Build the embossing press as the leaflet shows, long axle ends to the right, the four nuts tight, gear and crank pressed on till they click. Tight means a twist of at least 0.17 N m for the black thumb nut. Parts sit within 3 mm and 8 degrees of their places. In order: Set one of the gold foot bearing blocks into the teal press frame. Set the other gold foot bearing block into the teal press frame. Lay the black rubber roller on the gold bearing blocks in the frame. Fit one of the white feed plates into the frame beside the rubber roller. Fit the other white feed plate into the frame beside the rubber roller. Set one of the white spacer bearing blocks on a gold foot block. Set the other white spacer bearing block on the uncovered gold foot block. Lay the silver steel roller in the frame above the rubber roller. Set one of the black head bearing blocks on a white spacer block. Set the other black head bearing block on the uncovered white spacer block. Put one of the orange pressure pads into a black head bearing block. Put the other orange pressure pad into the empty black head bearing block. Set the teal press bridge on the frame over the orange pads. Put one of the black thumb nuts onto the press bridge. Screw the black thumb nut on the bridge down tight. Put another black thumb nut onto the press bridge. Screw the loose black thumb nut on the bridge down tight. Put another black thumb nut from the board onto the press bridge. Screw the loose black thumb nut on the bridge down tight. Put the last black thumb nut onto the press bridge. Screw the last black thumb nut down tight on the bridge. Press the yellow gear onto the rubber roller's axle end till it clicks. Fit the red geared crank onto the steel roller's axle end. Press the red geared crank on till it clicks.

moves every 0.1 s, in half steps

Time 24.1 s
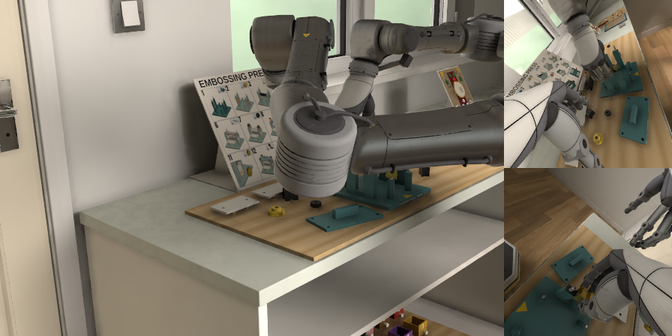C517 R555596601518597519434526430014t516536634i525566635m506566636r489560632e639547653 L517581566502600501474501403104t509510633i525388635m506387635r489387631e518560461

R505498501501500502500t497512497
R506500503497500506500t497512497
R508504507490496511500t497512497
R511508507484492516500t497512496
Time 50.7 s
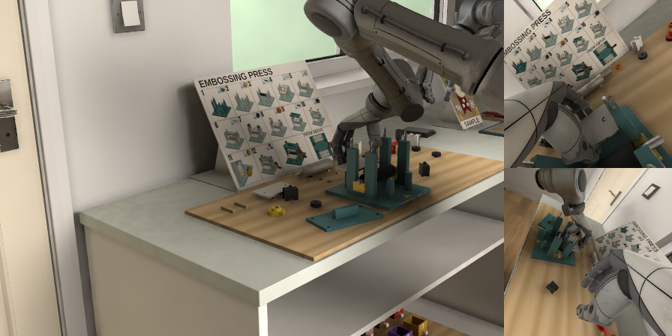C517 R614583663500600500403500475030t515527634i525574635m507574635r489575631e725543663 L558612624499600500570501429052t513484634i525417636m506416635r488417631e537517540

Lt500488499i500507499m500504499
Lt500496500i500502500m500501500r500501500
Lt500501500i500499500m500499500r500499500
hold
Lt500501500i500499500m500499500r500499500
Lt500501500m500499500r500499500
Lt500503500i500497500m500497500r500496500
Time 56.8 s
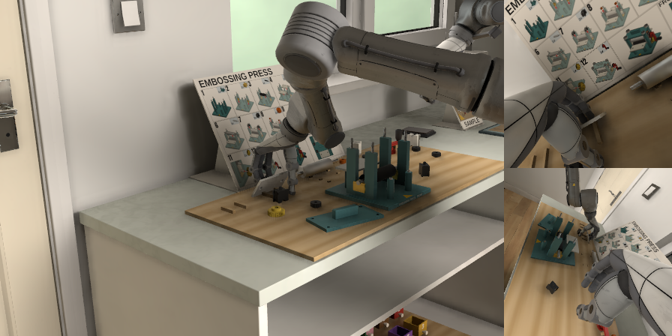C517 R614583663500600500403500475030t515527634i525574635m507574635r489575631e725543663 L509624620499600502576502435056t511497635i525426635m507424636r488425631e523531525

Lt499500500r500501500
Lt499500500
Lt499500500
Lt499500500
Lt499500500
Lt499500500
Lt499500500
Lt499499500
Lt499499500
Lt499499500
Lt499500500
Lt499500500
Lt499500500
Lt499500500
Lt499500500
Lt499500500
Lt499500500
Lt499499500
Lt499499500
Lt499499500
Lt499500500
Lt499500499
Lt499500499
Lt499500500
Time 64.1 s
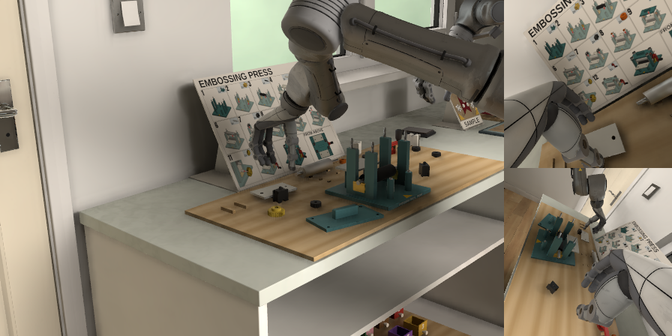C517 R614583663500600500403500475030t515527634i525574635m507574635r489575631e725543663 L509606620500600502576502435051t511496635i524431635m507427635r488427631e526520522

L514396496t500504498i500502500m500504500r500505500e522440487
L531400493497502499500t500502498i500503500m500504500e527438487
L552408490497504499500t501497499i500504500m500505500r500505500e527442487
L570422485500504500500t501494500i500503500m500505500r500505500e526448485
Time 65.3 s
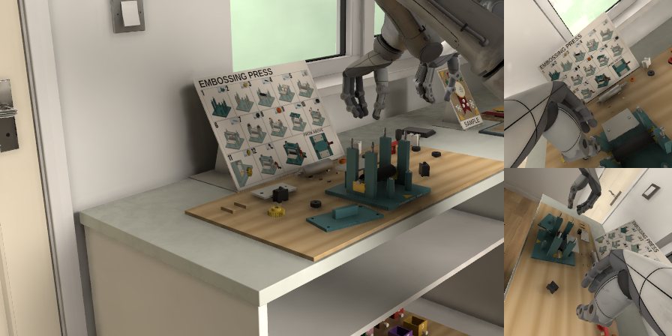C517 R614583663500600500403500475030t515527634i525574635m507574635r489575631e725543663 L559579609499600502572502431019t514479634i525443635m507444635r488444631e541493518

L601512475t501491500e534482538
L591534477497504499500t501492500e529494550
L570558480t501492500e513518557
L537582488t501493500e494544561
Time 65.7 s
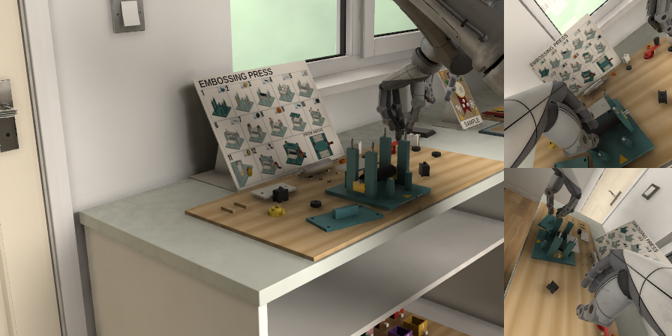C517 R614583663500600500403500475030t515527634i525574635m507574635r489575631e725543663 L578586605499600501571502429007t515469634i525446635m507445635r488444631e547492527

L511590496t501493500e482558557
L501582497t501494500e479560547
L500566496502500499500t501494500e482552536
L501550497t501495500
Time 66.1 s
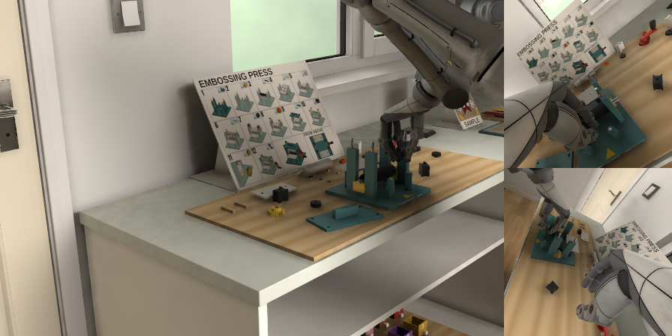C517 R614583663501600500403500475030t515527634i525574635m507574635r489575631e725543663 L579603605500600501571501429000t517461634i525446635m507445635r488444631e543503538

L501532497t501495500
L499512498t501495500
Lt500498499i500502499
Lt501492497i499505498m500502499
L501498497t501487495i498508497m500504498
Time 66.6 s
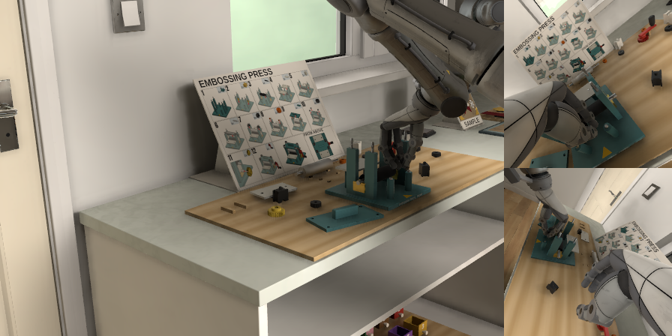C517 R614583663500600500403500475030t515527634i525574635m507574635r489575631e725543663 L579608605500600502571501429000t517457634i525446635m507446635r488444631e542507540

L501488497t501490497i499504499m500501499r500498501
L499466498t498507500i501488501m500485502r500490501
L495438499500502500500t495528501i502468502m500471503r500470501
L487418498t494535501i501467501m500463501r500468500e512442449
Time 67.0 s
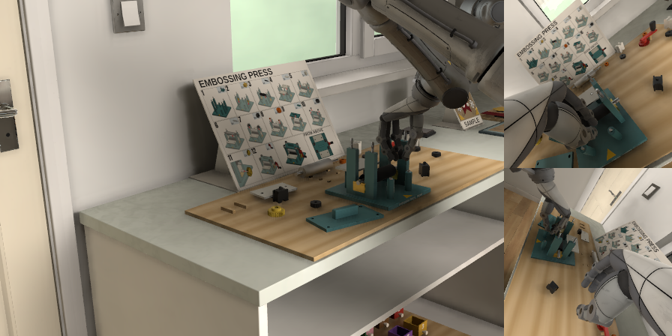C517 R614583663500600500403500475030t515527634i525574635m507574635r489575631e725543663 L579601605500600502570501429013t516462634i526434637m507433637r488433633e543502536

L471414498500504500500t495529500i499478500m500474499e509444437
L445422502500504500500i498487498r500489499
L421444507500504500500r500494499
L404470510500504500500i500495499
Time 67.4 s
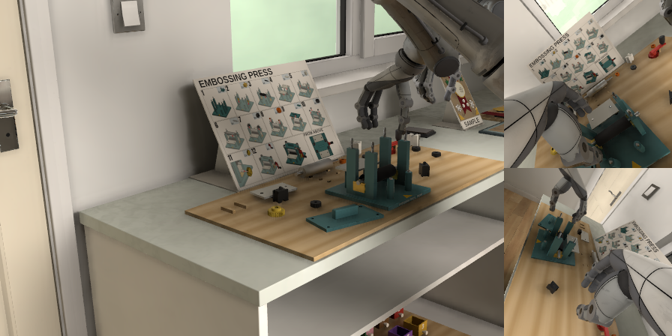C517 R614583663500600500403500475030t515527634i525574635m507574635r489575631e725543663 L568585606500600502568501427068t512491634i525408636m507407636r488408632e542494521

L398490511500504500500
L397502514e468526470
L399510513501504502500e475528480
L402520511e473534486
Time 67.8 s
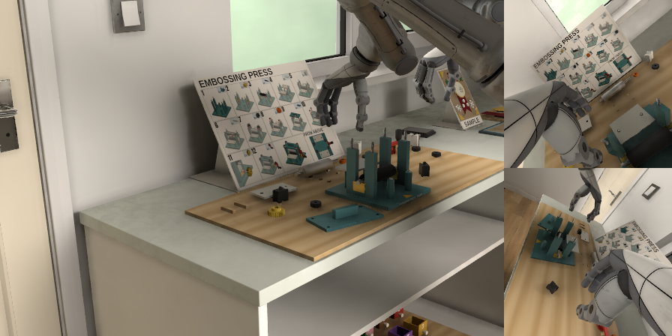C517 R614583663500600500403500475030t515527634i525574635m507574635r489575631e725543663 L545585610500600501566500425069t512492634i525406636m507407636r488406631e535499513

L406532509503502501500e470542492
L409546507503504501500e468546498
L415558506
L420570505501502502500
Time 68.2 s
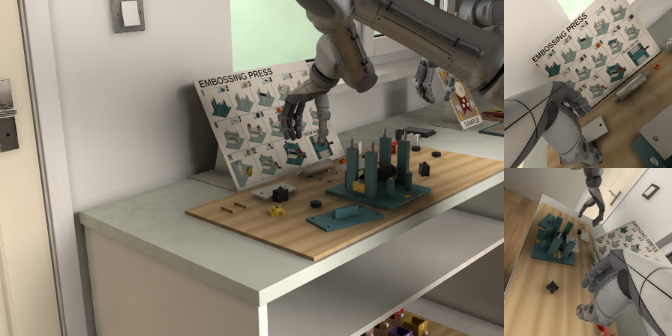C517 R614583663500600500403500475030t515527634i525574635m507574635r489575631e725543663 L525595612500600501564501423069t512492634i525406636m507407636r488406631e529508512

L431574505501502502500
L447572505503502501500
L463562503503502501500e484548516
L474544503e490534515
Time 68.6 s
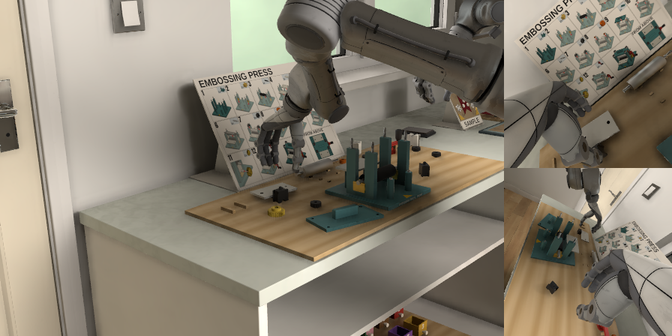C517 R614583663500600500403500475030t515527634i525574635m507574635r489575631e725543663 L513608613500600501563501422069t512492634i525406636m507407636r488406631e524519514

L487526501
L496510500
hold
hold
hold
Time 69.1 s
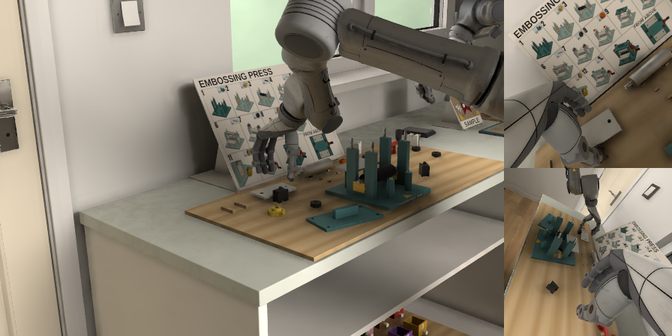C517 R614583663500600500403500475030t515527634i525574635m507574635r489575631e725543663 L510613614500600502562501422069t512492634i525406636m507407636r488406631e523522515

L502514511
L503530521500502500500
L503536521
L501534518
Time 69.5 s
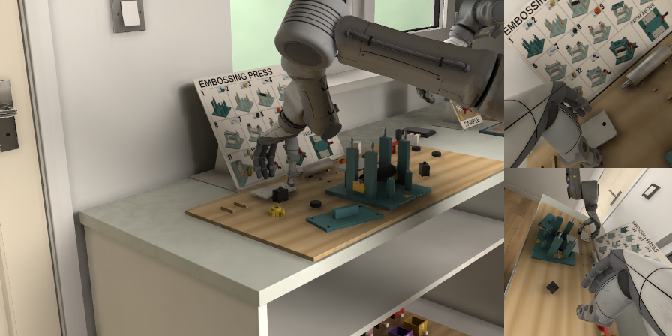C517 R614583663500600500403500475030t515527634i525574635m507574635r489575631e725543663 L511619618500600501562501421069t512492634i525406636m507407636r488406631e523527519

L502530508
L503524501
L502514499
hold
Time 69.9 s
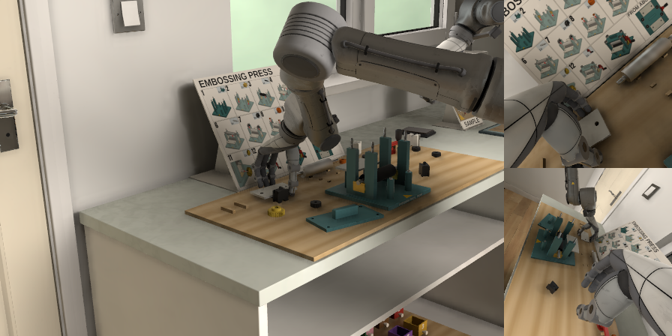C517 R614583663500600500403500475030t515527634i525574635m507574635r489575631e725543663 L511624619500600501562501421069t512492634i525406636m507407636r488406631e522531521

hold
L501498497t500498500i500501500m500502500r500502500
Lt501495500i500504500m500505500r500505500
Lm500505500
Lt501496500i500504500m500505500r500505500
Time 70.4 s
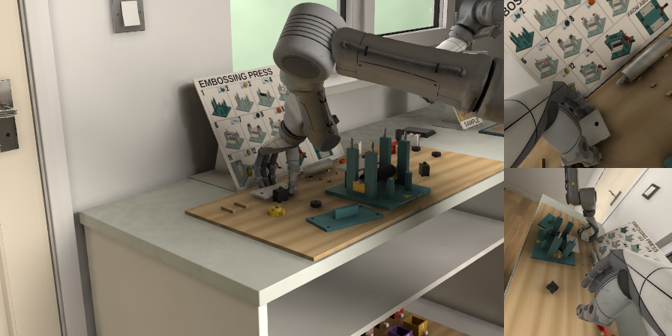C517 R614583663500600500403500475030t515527634i525574635m507574635r489575631e725543663 L511624619500600502562501421062t512488634i525409636m507411636r488410631e522532521

Lt501496500i500505500m500506500r500505500
Lt501496500i500505500m500506500r500505500
Lt501496500i500505500m500506500r500505500
Lt500501500i500505500m500501499r500505500
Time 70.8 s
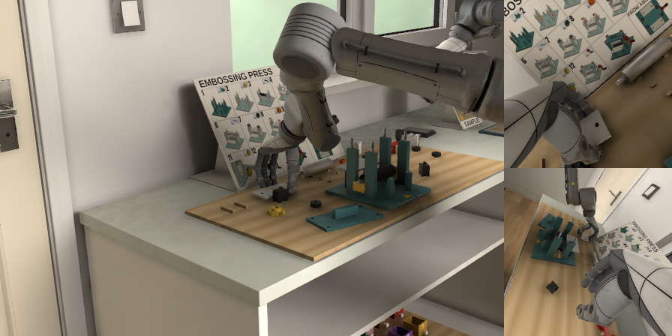C517 R614583663500600500403500475030t515527634i525574635m507574635r489575631e725543663 L511624619500600502562501421054t513485634i525415636m507416636r488416631e522532521

Li500505500r500505500
Lt500499500i500501500m500502499r501500500
Lt501491500i500502500m500503500r500501500
Lt501485498i500504499m500505499
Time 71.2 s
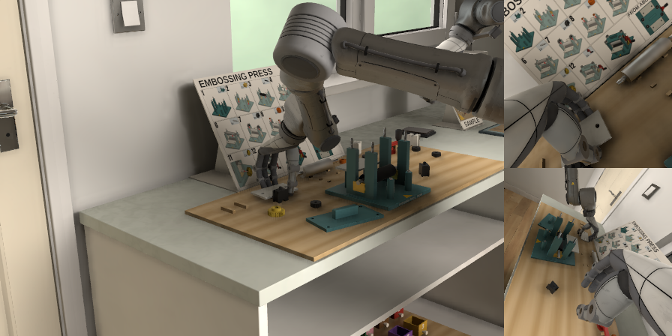C517 R614583663500600500403500475030t515527634i525574635m507574635r489575631e725543663 L511624619500600502562501421053t513486634i525417636m507417635r489418632e522532521

Lt501483498i499506499m500505499
L501496497t501484498i499507499r500502499
L501480497t501484498i499508499m499507499e506482503
L501462497t501484498
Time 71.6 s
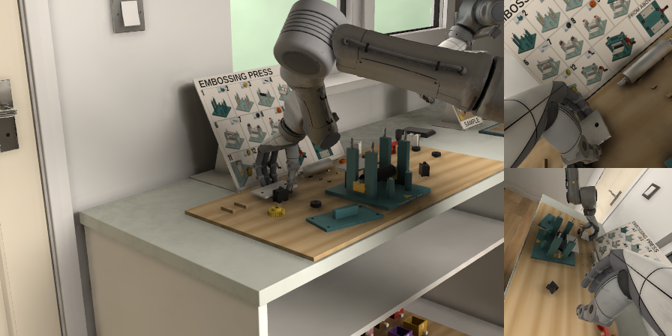C517 R614583663501600500403500475030t515527634i525574635m507574635r489575631e725543663 L511622619500600502562502421052t513485634i525417635m507417636r488418631e522530521

L507448496t501484498r500501500
L517440493t501484498
L529420490500498500500t501484498m500507498e520442491
L542402489499496498500t501484498e526428489
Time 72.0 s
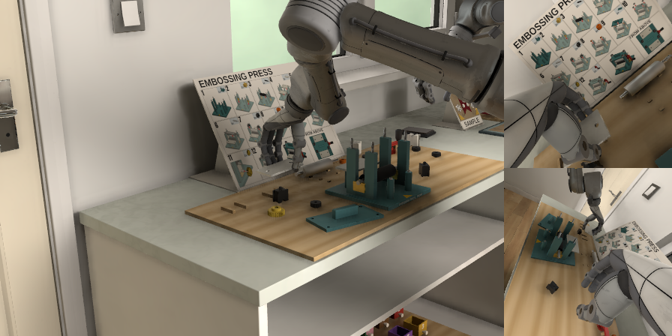C517 R614583663501600500403500475030t515527634i525574635m507574635r489575631e725543663 L515607618500600502562502422051t513485634i525417635m506417636r488419631e525520518

L556398486499496498500t501484498e530428487
L566404482498496501500t501484498e531432486
L576414483498496501500t501484498e534438491
L584426486497496499500t501484498e536444498
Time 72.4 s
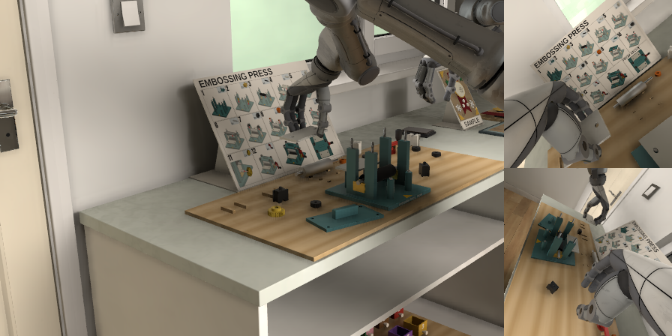C517 R614583663500600500403500475030t515527634i525574635m507574635r489575631e725543663 L528589616500600502564502424051t513485634i525417635m506417636r488419631e531505514

L594442482497496499500t501484498e535450505
L602456480498496501500t501484498e534456510
L603472479500496500500t500484498e533462518
L605486478499496498500t500484498e536468525
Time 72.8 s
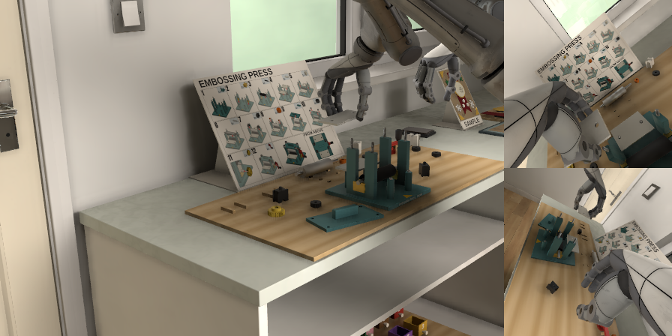C517 R614583663500600500403500475030t515527634i525574635m507574635r489575631e725543663 L552579611499600503567502426051t513485634i525417635m506417636r488419631e539495515

L608492479497494499500t500484498e539470535
L612500481t500484498e542472545
L607518481499496498500t500484498e540482553
L595542479499496498500t500484498e532498562
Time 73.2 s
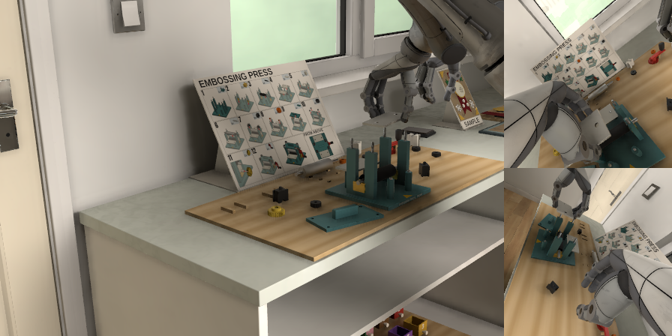C517 R614583663500600500403500475030t515527634i525574635m507574635r489575631e725543663 L575581607499600502570502429051t513485634i525417635m506417636r488419631e548489523

L561572485t500484498e512528567
L528594493t500484498e492554570
L507596496t500484498
L498582497t500484498
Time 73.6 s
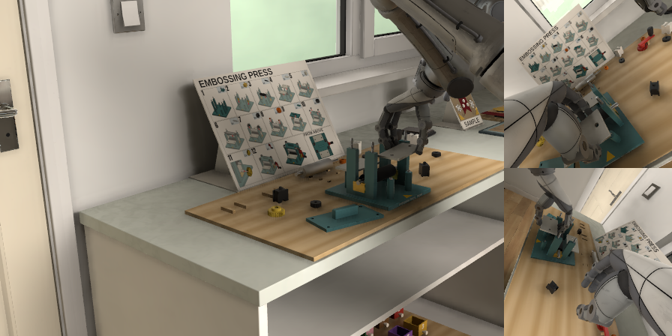C517 R614583663501600500403500475030t515527634i525574635m507574635r489575631e724543663 L581601606499600501570501429051t513485634i525417635m506417636r488419631e548498537

L498560497t500484498r500502500
L501540497t500484498
L502520496t500484498
Lt500484498
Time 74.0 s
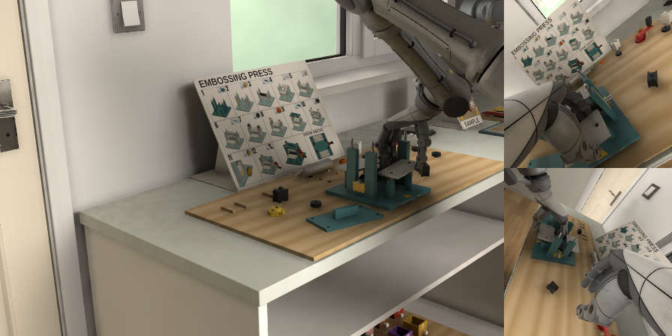C517 R614583663500600500403500475030t515527634i525574635m507574635r489575631e725543663 L581608606500600501570501429051t513485634i525417635m506417636r488420631e545506542

Lt500484498
Lt500484498i500508499
L499500498t500484498
L500506500497500506500t500484498e517496518
L501510502493500511500t500484498
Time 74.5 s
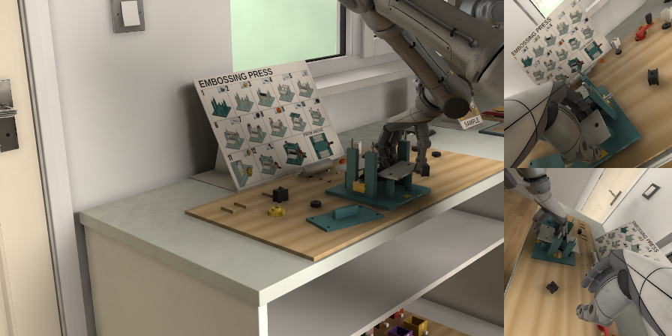C517 R614583663501600500403500475030t515527634i525574635m507574635r489575631e725543663 L581610606497600499570502429051t513485634i525417635m506417636r488420631e546506543

L504512502493500511500t499484498
L503510501496502509500t499484498
L501508497499502505500t499484498
L501508497t499484498m500507498
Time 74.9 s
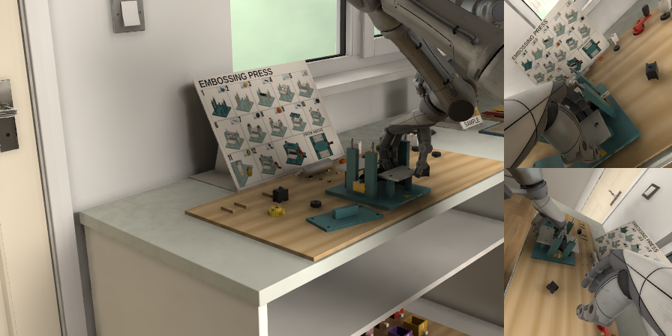C517 R614583663500600500403500475030t515527634i525574635m507574635r489575631e725543663 L581612607491600496569503428051t513485634i525417635m506417635r488420631e550506548

L501508497t499484498
L501506497t499484498
L501506497t499484498
Lt499484498
Lt499484498
Lt499484498
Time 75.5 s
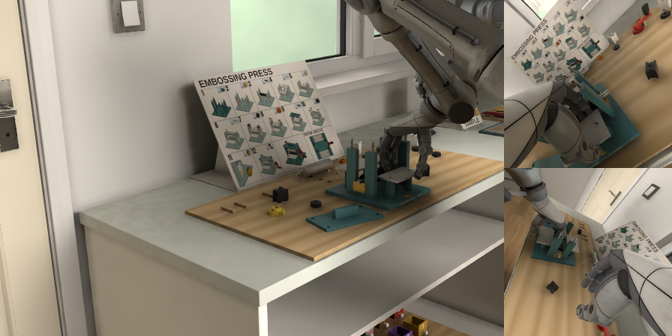C517 R614583663500600500403500475030t515527634i525574635m507574635r489575631e725543663 L582613607491600496570504428051t513485634i525418635m507418635r488420631e550507549

R496500500t500499500i500501500m500501500r500501500 Lt499488499i499506500m500505499
R482508513501506502500 Lt500496500i500502500m500502500
R466520529502512503500 Lt500501500i500499500m500499500r500499500
R450536545503518505500
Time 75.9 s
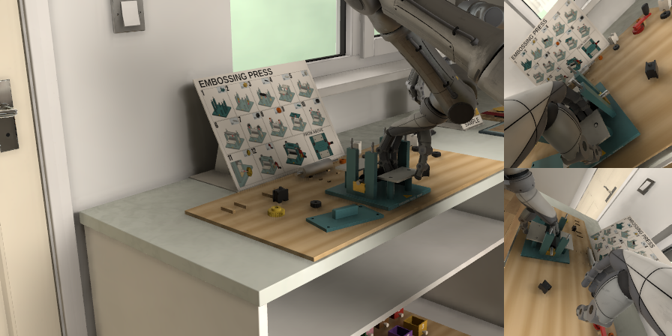C517 R610586666499600500402499479032t515527634i525574635m507575635r489575631e722545664 L582613607491600496569504428053t513486634i525417636m507417636r488420631e550507549

R437548558507522508500e456532516 L501500497t500501500i500499500m500499500r500498500
R431550564507524508500 L499482498i500499500m500499500r500498500
R428546563508524509500 L497462495t500503500i500497500m500497500r500496500
R427546561510526508500 L487440486500504500500t499504500i500494500m500494500r500493500e494456455
